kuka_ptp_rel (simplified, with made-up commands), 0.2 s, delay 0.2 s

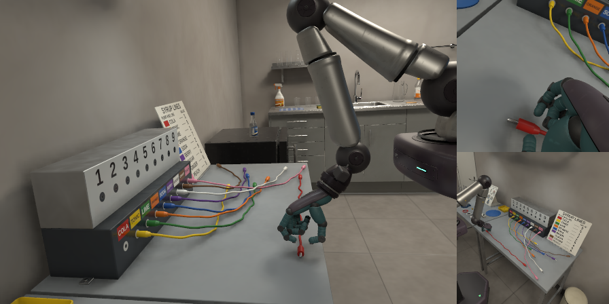R joints 18 57 8 139 -10 -54 11, 381 12 22, 6 27 -96, 97 -23 0, 15, tips 17 26 107, 17 68 107, 7 44 74, -10 40 66, -21 39 60. Torso joints 806. Base. Camera 486 750 416, 7 -97 -21, -100 -6 -7

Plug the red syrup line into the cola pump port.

PTP_REL {A1 0.83, A2 2.32, A3 -0.60, A4 -2.20, A5 -3.36, A6 0.55, A7 -0.38}
GRIP(15.3)
